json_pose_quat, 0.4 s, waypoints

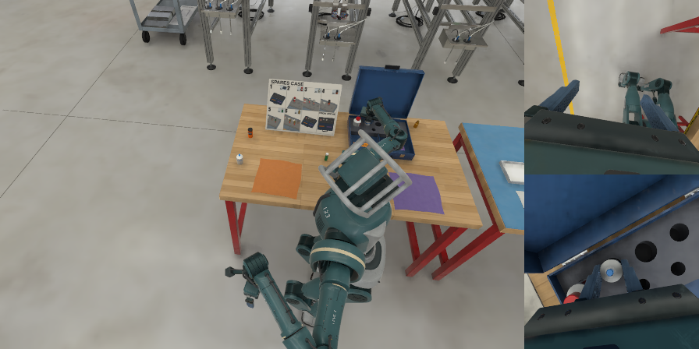R -11 -852 55, -4 -42 -91, -100 9 0, 34. L 289 352 216, 0 0 -100, 0 -100 0, 110. Base. Camera 166 657 1272, 20 -59 -79, -95 -32 0
{"right": {"position": [-0.011, -0.852, 0.055], "rotation": [0.160, 0.659, -0.720, 0.145], "gripper": 0.034}, "left": {"position": [0.289, 0.352, 0.216], "rotation": [0.000, 1.000, 0.000, 0.000], "gripper": 0.110}, "base": [0.000, 0.000, 0.000]}

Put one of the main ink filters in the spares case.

{"right": {"rotation": [0.159, 0.658, -0.720, 0.150], "gripper": 0.049}}
